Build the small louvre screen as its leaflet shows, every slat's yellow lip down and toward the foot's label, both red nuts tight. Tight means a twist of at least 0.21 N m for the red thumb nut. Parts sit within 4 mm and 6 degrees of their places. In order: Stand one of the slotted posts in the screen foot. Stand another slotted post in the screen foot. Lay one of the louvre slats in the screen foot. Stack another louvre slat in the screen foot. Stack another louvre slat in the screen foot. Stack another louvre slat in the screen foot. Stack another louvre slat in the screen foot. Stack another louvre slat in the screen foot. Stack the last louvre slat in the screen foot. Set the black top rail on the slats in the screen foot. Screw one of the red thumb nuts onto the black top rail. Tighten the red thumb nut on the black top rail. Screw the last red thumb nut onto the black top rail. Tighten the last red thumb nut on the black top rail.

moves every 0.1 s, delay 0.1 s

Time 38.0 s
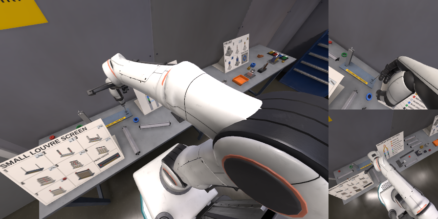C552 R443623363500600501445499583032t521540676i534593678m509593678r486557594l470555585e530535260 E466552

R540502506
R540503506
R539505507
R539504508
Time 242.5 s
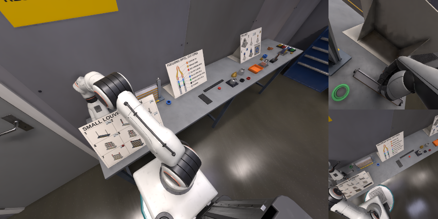C552 R398685370486597519555523419001t521555676i533576678m509580678r486557589l469557580e457571324 E466552

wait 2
R501500500
R501499500
R501498499
R501496499
R502494499t500506498i499497498r500501498l501500498
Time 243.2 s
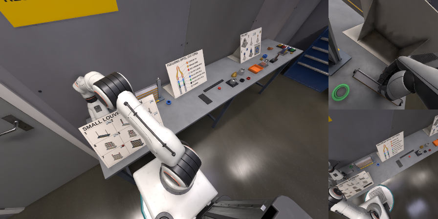C552 R398685369486597519555523419000t521556676i533576678m509579677r486557589l469557580e457571324 E466552

R502491500t500506498i499496498m500498499
R502490499t501507498i499496498r500501497l501500498
R502489497t501508498i499496499m500497499l500500498
R502490497i499495498m500496498r500501498
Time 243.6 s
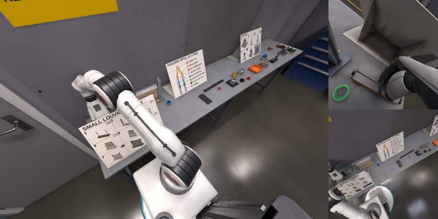C552 R398681369486597519555523420000t521558675i533576677m509578677r486558586l470557578e458569323 E466552

R502491498t501509497i499494498r500501498l500501498
R502495498500500499500t501510497m500495498
Rt501511497i499494498r499501498
R501499500t501512496i499493497m499494497l501500499
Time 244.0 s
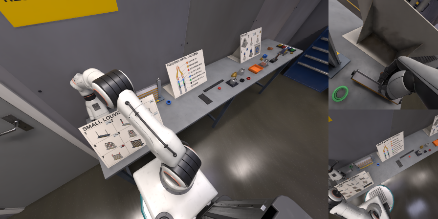C552 R398678368486597519555523420000t521558676i533576677m509578677r486559584l469558576e459568322 E466552

Rt501513495i499492497m499493496r500501498l500501498
Rt502514495i498491497m499492497r500501498
hold
R501498499t502516494i498490496m499492496r500501498l501500499
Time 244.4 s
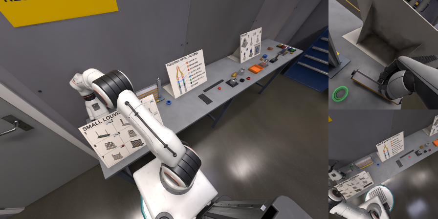C552 R398679368487597519555523420000t521558676i533576677m509578677r486560582l469559574e459568322 E466552

R502495499500499501500
R502491499500498501500
R503484499501497501500
R504476498501495500500t502517494i497491497r499500499l500501499
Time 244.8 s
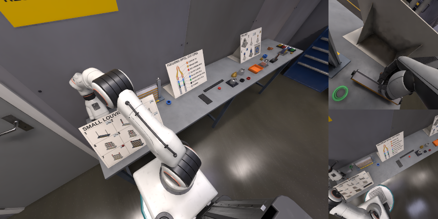C552 R398677368486597519556523420000t521558676i534575677m508577677r486561580l469559573e459567322 E466552

R506468498501494501500
R507462498501493501500
R509461498501492500500
R509463498501490500500
